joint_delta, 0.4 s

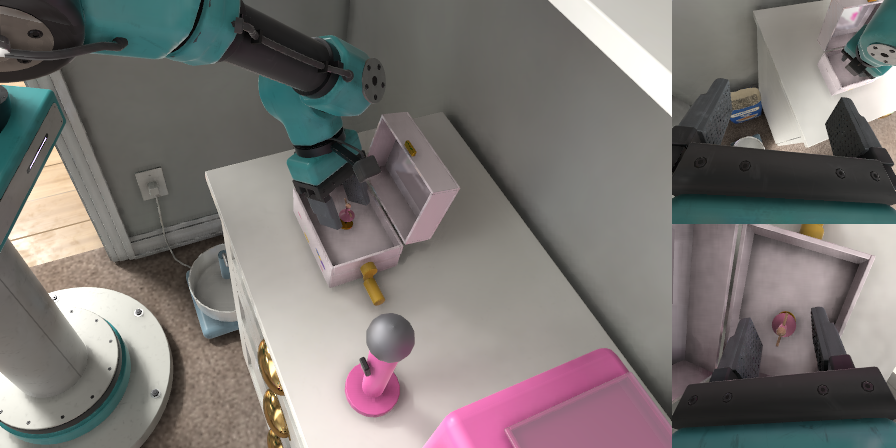R joints -22 56 85 118 -50 102, 664 5 70, 38 -29 -88, -62 -78 0, 50. L joints -20 9 145 44 -41 136, 453 210 243, 87 0 -50, 0 -100 0, 94. Camera 642 -483 694, 2 59 -81, 100 7 7

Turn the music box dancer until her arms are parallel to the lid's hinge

R456432534543457481528
